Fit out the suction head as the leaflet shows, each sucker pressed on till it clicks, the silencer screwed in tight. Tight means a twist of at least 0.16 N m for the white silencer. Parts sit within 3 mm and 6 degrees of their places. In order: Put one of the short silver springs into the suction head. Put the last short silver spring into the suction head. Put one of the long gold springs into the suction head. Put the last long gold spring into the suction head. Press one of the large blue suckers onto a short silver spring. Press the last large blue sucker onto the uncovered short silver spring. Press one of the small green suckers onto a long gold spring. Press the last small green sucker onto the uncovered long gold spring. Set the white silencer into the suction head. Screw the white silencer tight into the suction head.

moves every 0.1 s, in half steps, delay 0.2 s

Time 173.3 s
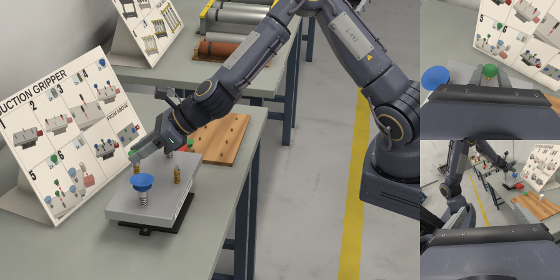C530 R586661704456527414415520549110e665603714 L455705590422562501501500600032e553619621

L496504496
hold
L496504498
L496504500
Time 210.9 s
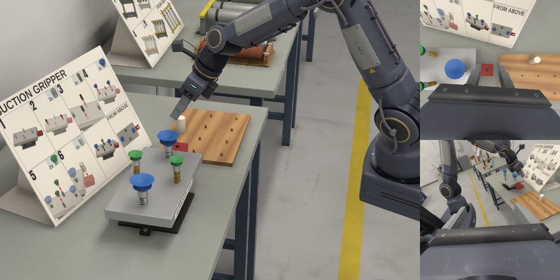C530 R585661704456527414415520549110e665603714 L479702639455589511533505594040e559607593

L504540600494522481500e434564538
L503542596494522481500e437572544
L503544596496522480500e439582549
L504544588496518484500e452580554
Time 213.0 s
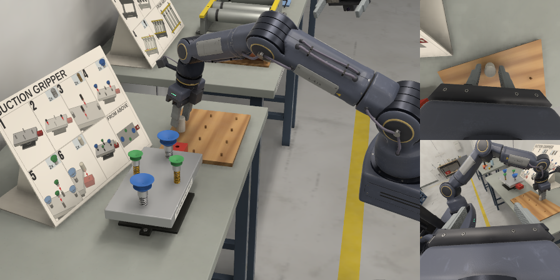C530 R585661704456527414415520549110e665603714 L479732680483598512558500582040e534643615

L502498500500500500480
hold
hold
L502498498
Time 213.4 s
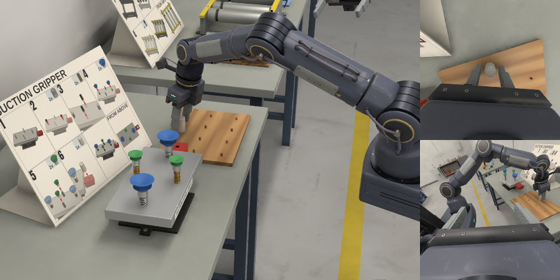C530 R585661704456527414415520549110e665603714 L479732680483598512558500582040e534643615

hold
hold
hold
L502498498500500500492
hold
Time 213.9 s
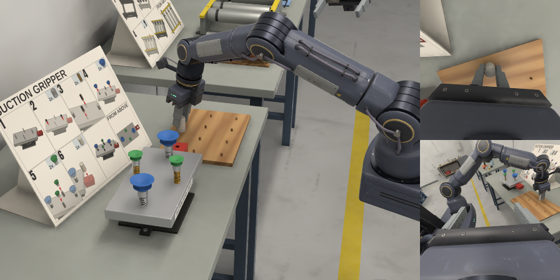C530 R585661704456527414415520549110e665603714 L479732680483598512558500582024e534643615

hold
L502486500
L502472496
L500458484500496500500
L500452466500490500500
L501448441500482500500
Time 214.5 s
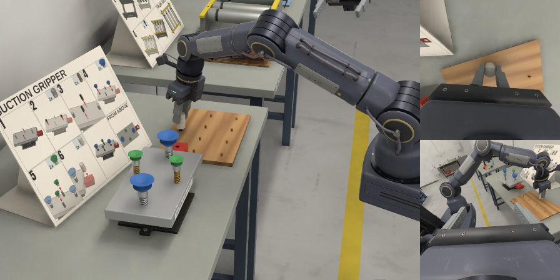C530 R585661704456527414415520549110e665603714 L479727678483598512557500582024e535640614

L501450423500476500500
L500454413500474500500
L501458409500472498500
L501464407500472498500
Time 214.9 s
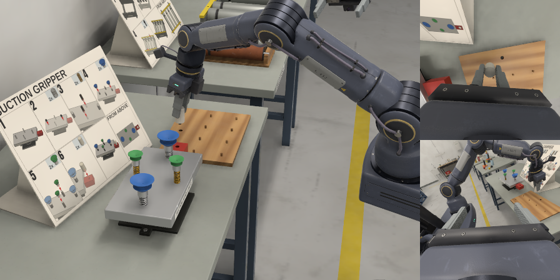C530 R586661703456527414415520549110e665603714 L479716663481598509543500590024e538629603

L499466405500472500500e527458457
L501474407500472500500
L501480409500474500500
L501496423498484500500
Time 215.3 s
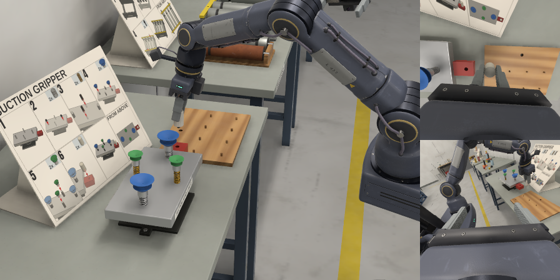C530 R585661704456527414415520549110e665603714 L479709643479598506522499597024e544620592

L501510441498490500500
L500520468
L501520490
L502514498
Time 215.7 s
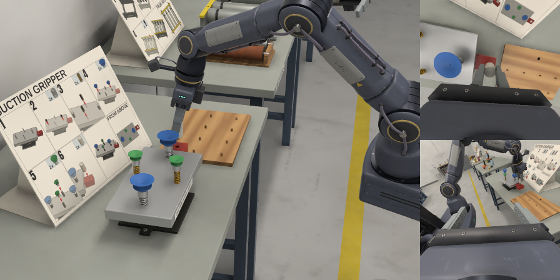C530 R585661703456527414415520549110e665603714 L479711630479598503513500599024e547617586

hold
hold
hold
hold
L500500500
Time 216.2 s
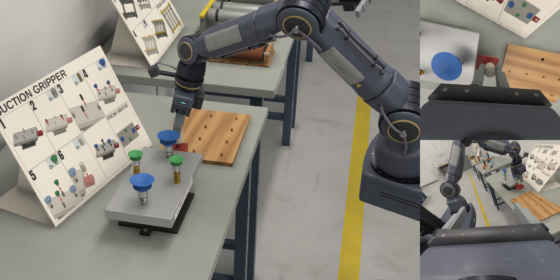C530 R585661703456527414415520549110e665603714 L479713630479598503514500599024e546618586

L500504500
L502508500
L502510498
L502510498
L502508500
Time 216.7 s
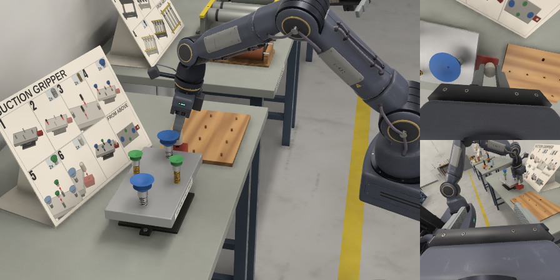C530 R585661703456527414415520549110e665603714 L479715630479598503514500599024e545619586

L504510498
L504514498
L502498498
hold
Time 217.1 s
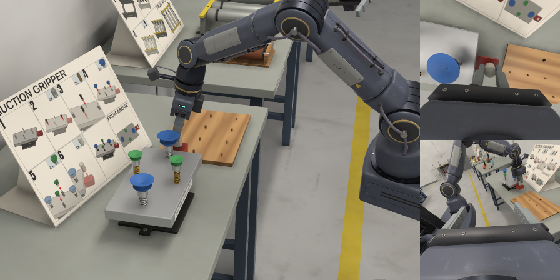C530 R586661703456527414415520549110e665603714 L479715630479598503514500599024e545619587

hold
hold
hold
hold
L504500498500516500500
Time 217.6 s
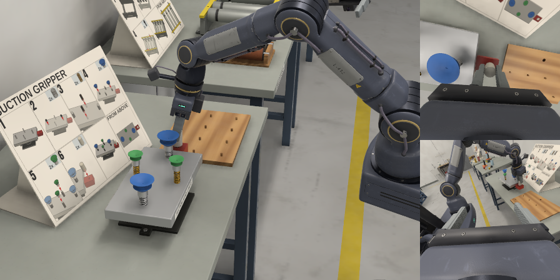C530 R585661704456527414415520549110e665603714 L479715630479598503514500599024e545619586

L504500498500532500500
L502500498500536498500
L502500498500536498500
L502500498500538500500
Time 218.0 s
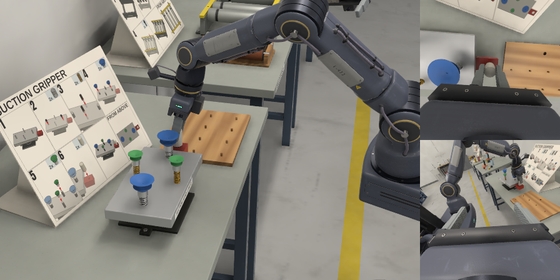C530 R585661704456527414415520549110e665603714 L479715631480598507531500595024e544620584

L502500498500534500500
L502498498500520500500
L502494498500508500500
hold
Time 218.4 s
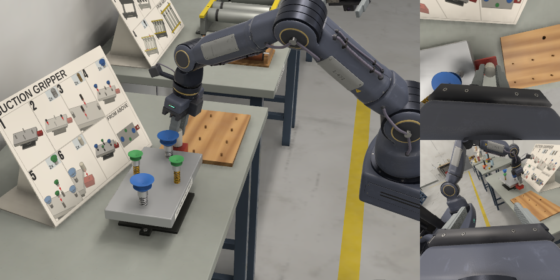C530 R585661704456527414415520549110e665603714 L479715631482598511552500585024e544621580

hold
L502498498
hold
hold
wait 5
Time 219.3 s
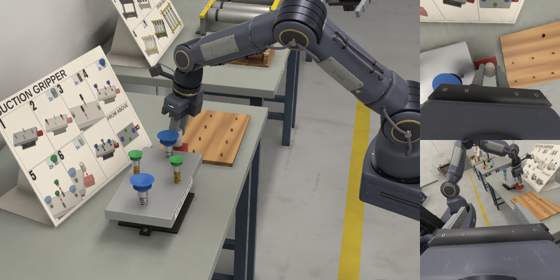C530 R585661703456527414415520549110e665603714 L479715631482598511553500585024e544621580

L502498500500500500515
hold
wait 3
L502498498495500495500
L504498498490500483500
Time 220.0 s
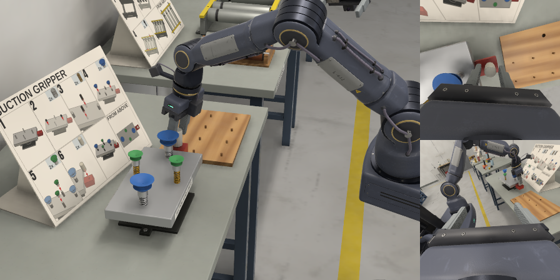C530 R585661703456527414415520549110e665603714 L479715631482598511553500585039e544621580

L506498497487500477500
L506500497485500476500
L506500497488500481500
L504500500
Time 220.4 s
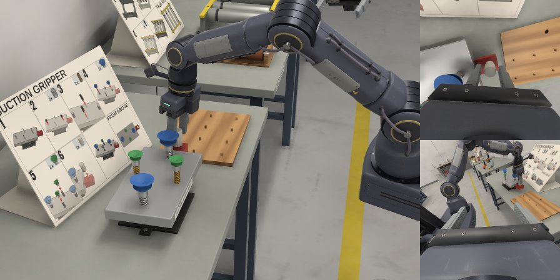C530 R585661703456527414415520549110e665603714 L479715630495600504553500585039e539626585

hold
hold
L502498500500500500494
L500498500
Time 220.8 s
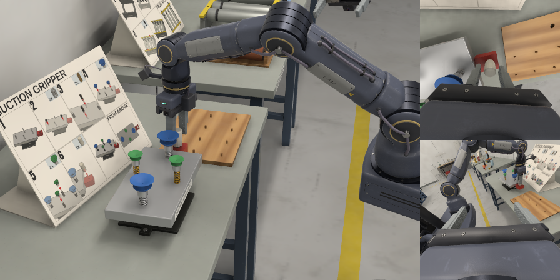C530 R585661703456527414415520549110e665603714 L480715630501600500553500585039e538628586

L500500500500496500500
L500500500500474500500
L502498500500450500500e498504498
L502498500500438500500
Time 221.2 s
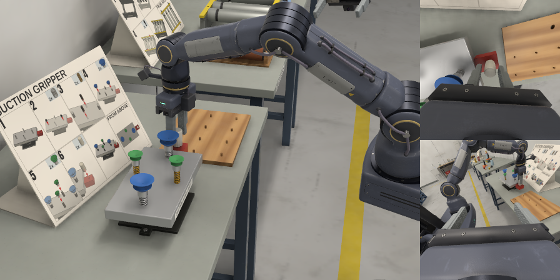C530 R585661703456527414415520549110e665603714 L479715630501600500546500589033e538628587

L502498498500440500500
L502498500500464502500
L502498500
hold
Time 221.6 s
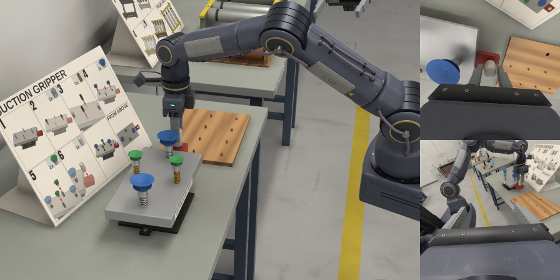C530 R585661703456527414415520549110e665603714 L479715630501600500508500600033e538627587

L500498498500500500486
hold
hold
hold
hold
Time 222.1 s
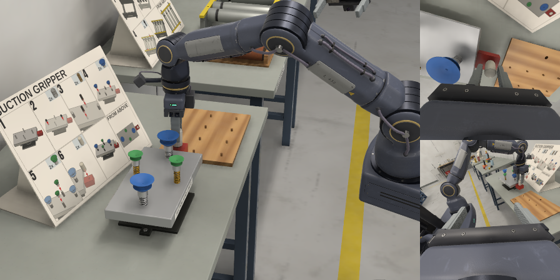C530 R585661703456527414415520549110e665603714 L479715630500600500508500600033e538627587

hold
L502498498500508500500
L502498498500544500492
L502498498500582500500
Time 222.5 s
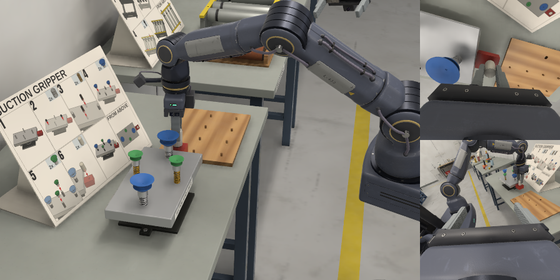C530 R585661703456527414415520549110e665603714 L479715630500600500509500600025e538628587

L502498498500598500500
L502498498500602500500
L502498498500602500500
L502498498500600500500
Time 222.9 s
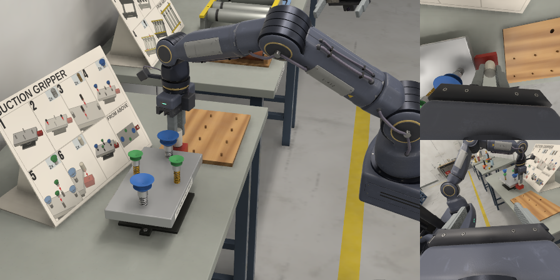C530 R585661704456527414415520549110e665603714 L479715630501600500564500577024e536630584

L502498498500602500500
L502498498500604500500
L502498496500604500500
L502498496500600500500
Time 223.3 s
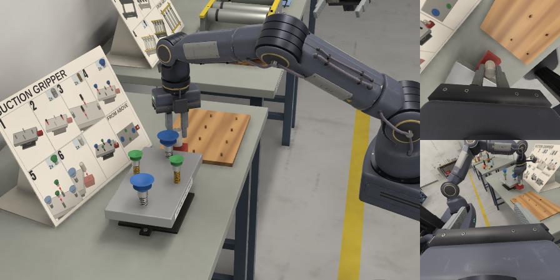C530 R585661703456527414415520549110e665603714 L479715630501600500599499510024e535633580

L502498496500600500500
L500498498500604500500
L500498498500602500500
L500498498500604502500e495510493
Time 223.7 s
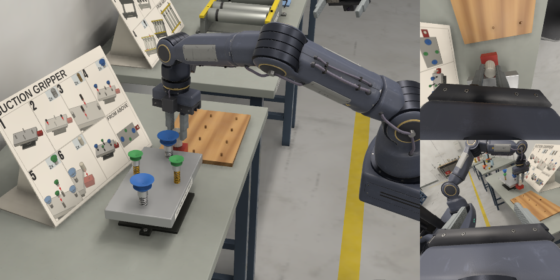C530 R585661704456527414415520549110e665603714 L479715630500600500579500438024e533637577

L500498498500602500500
L500498498500594500500
L500498498500560502500
hold
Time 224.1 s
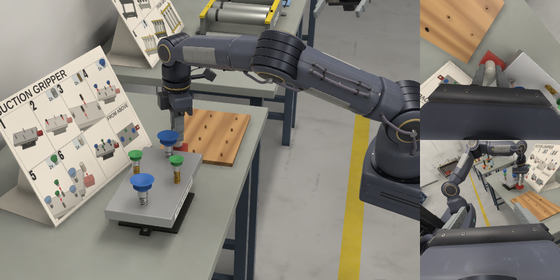C530 R585661703456527414415520549110e665603714 L479715630500600500514500401024e532639575

hold
hold
L500498498500500500510
hold
hold
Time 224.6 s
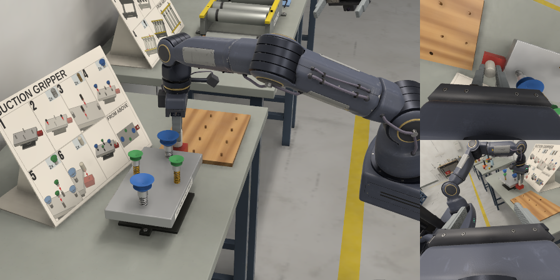C530 R585661703456527414415520549110e665603714 L479715630500600500495500400024e532640575

hold
hold
hold
L502498502500476500500
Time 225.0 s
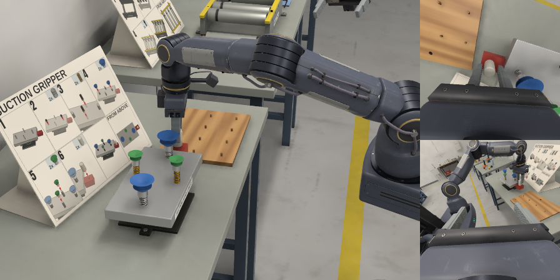C530 R585661703456527414415520549110e665603714 L479715630500600500495500400034e532640575

L502498500500434500500
L502498500500406502500
L502498500500398502500
L502498500500396500500
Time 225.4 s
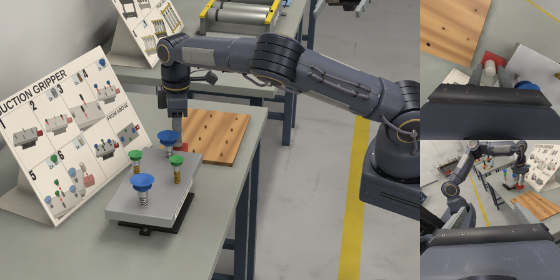C530 R585661703456527414415520549110e665603714 L479715630500600499527500404034e533638576

L502498500500398500500
L502498498500396500500
L504498500500396500500
L502498500500394500500
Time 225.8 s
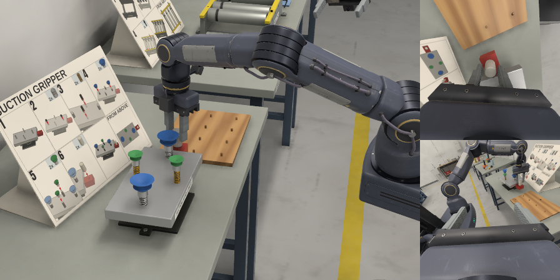C530 R585661703456527414415520549110e665603714 L479715630500600499587499450034e534635579

L502498500500398502500e508484517
L502498500500398502500
L502498500500398500500
L502498498500396500500
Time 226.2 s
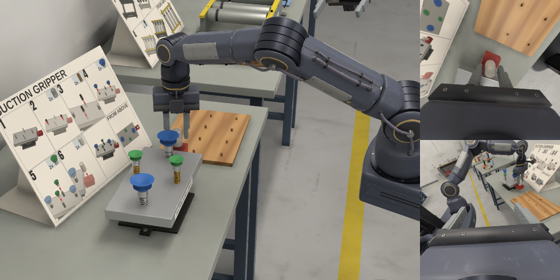C530 R585661703456527414415520549110e665603714 L479715630500600499596500526034e536632582

L502500498500396500500
L502500500500400500500
L502498500500398502500
L502496500500396502500
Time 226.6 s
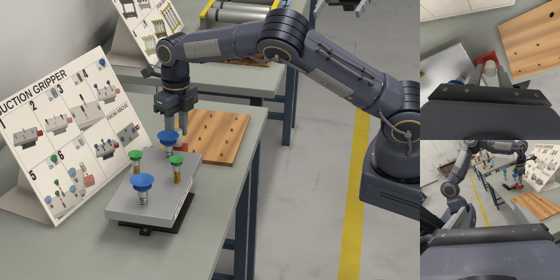C530 R585661703456527414415520549110e665603714 L479716630501600500550500587034e537630585

L502498500500400500500e503496508
L502498500500398500500e498504500
L502500498500398500500
L502498498500394500500e498502500
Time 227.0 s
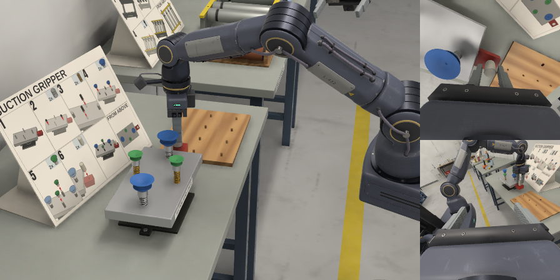C530 R585661703456527414415520549110e665603714 L479715630500600500475500597034e538628586

L502498500500396500500
L502500498500398500500e498502500
L502498500500398500500
L502498498500396500500e498504498
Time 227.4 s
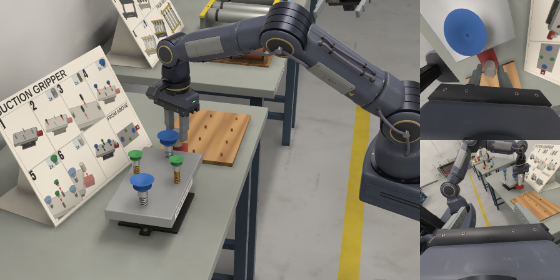C530 R585661703456527414415520549110e665603714 L479716630500600500414500551034e538628586

L502496500500398500500
L502498500500422500500
L500498500500462500500
L502500500500490500500
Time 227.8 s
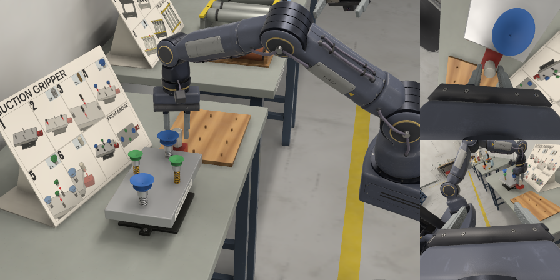C530 R585661703456527414415520549110e665603714 L479715630500600500403500478034e538627587

hold
L502498498500500500485
hold
hold
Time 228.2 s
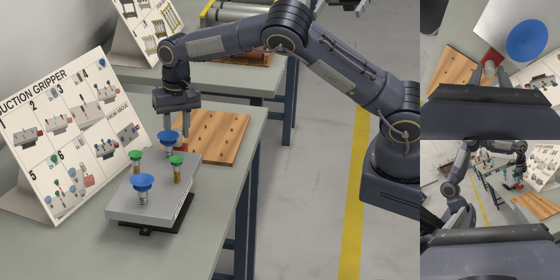C530 R585661703456527414415520549110e665603714 L479716630500600500405500468034e538627588

L502498500
hold
hold
L500498500500526502500
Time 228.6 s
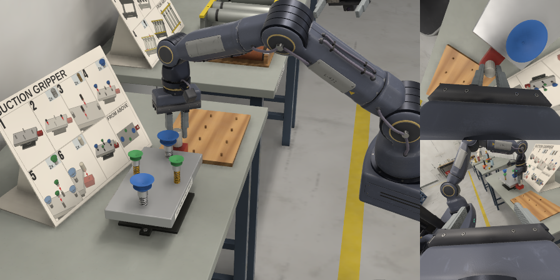C530 R585661703456527414415520549110e665603714 L479715630500600500405500468025e538627588

L500498500500570502492
L500498500500600500500
L502498500500610500500
L502498500500610500500
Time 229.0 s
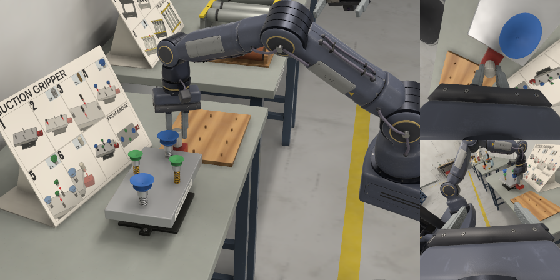C530 R585661703456527414415520549110e665603714 L479715630500600500400500502024e537629585

L502498500500610500500
L502498500500610500500
L502498500500612500500
L502498500500610500500
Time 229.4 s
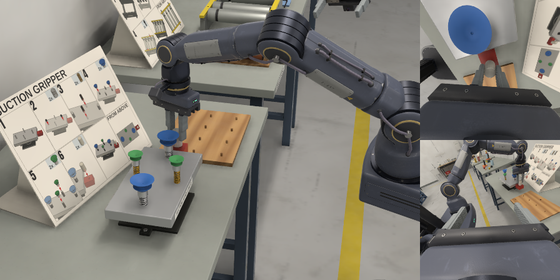C530 R585661703456527414415520549110e665603714 L479716630500600500434500575024e536632582

L502498498500612500500
L502498498500610500500
L502498498500610500500
L502498498500610500500
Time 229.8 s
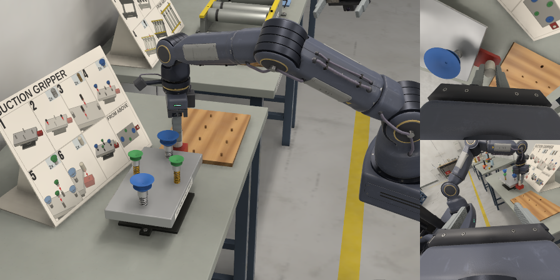C530 R585661703456527414415520549110e665603714 L479716630500600500511500599024e534635579

L502498498500612500500
L502498498500612500500
L502498498500610500500
L502498498500610500500
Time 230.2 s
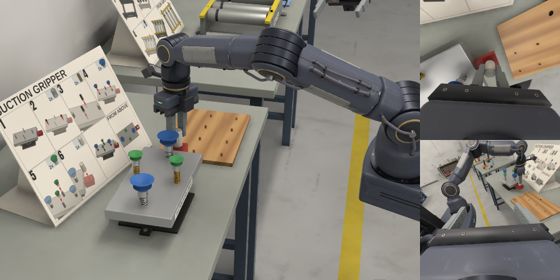C530 R585661703456527414415520549110e665603714 L479716630500600500581500559024e533638576

L502498498500612500500
L502498498500610500500
L502498498500612500500
L502498498500610500500
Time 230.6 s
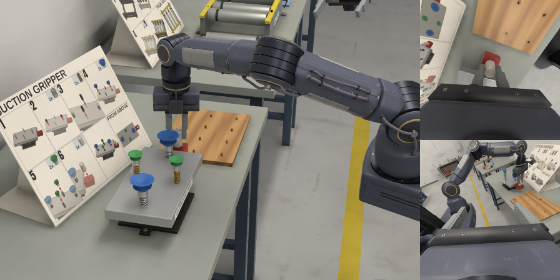C530 R585661703456527414415520549110e665603714 L479716630500600500598500480024e532642574

L500498498500608500500
L500498498500610500500
L500498498500610500500
L500498498500608500500
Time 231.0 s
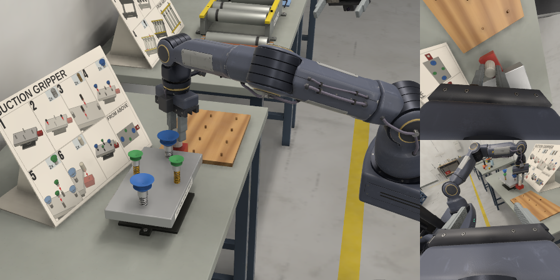C530 R585661703456527414415520549110e665603714 L479716630500600500550500414024e530645572

L500498498500612500500
L500498498500586500500
L500498498500540500500
hold
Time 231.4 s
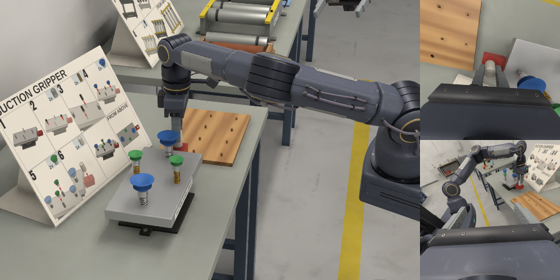C530 R585661703456527414415520549110e665603714 L479716630500600500472500404024e530648570

hold
L502498500500500500500
hold
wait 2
L502498498500500500510
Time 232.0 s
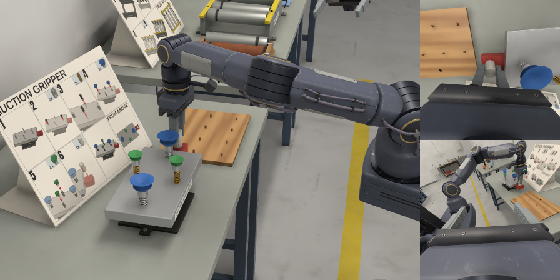C530 R585661703456527414415520549110e665603714 L479716630500600500462500408024e530649570

hold
hold
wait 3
L502498502500496500500
L502498502500460500500
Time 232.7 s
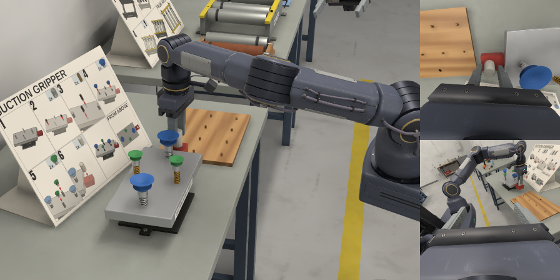C530 R585661703456527414415520549110e665603714 L479716630500600500462500407034e530648570

L502500500500418500500
L500498498500396502500
L500498498500392502500
L502498500500390500500
